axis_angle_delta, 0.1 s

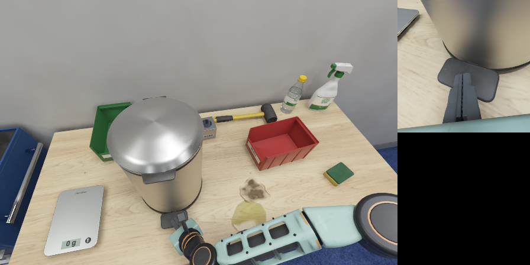R 571 556 42, 68 39 -62, 50 -87 0, 0. Camera 397 495 749, 59 -11 -80, -18 -98 0

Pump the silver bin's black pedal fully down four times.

position: -0.1 0.0 -2.2; rotation: -0.56 0.83 0.06 0.5; gripper: 0.0
